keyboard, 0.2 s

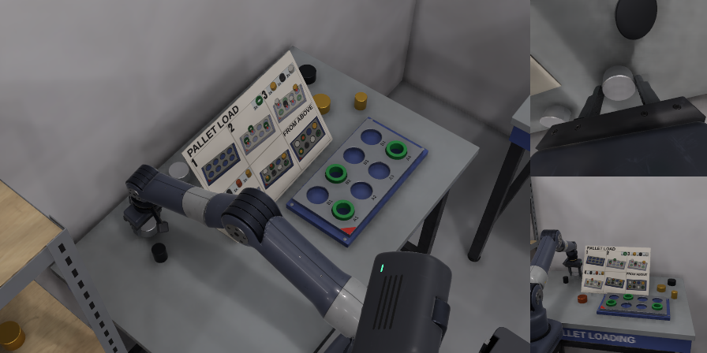R -361 1586 996, -16 98 13, -64 0 -77, 58. Base. Camera 1616, -3 81 58, 100 4 0

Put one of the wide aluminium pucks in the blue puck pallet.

> x19
